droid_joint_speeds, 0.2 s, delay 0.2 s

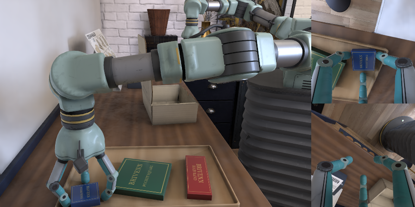R joints 114 38 -106 91 -106 108 71, 526 -216 156, 0 0 -100, -58 82 0, 59, tips 0 -37 146, 33 19 147, -32 19 146. L joints 103 66 -121 43 -102 97 16, 454 684 22, 0 0 -100, 34 94 0, 69, tips 0 42 146, 37 -21 147, -37 -21 147. Torso joints 306. Base. Camera 142 1026 370, 39 -86 -34, -91 -42 1

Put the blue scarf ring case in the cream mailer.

[0.00, 0.00, 0.00, 0.00, 0.00, 0.00, 0.00, 0.58, 0.000, 0.000, 0.000, 0.000, 0.000, 0.000, 0.000, 0.000, 0.000, 0.00, 0.00, 0.00, -0.02, 0.00, 0.00, -0.02, 0.71, 0.000, 0.008, -0.001, -0.012, 0.012, -0.008, -0.003, -0.004, -0.007, 0.000, 0.000, 0.000, 0.00]
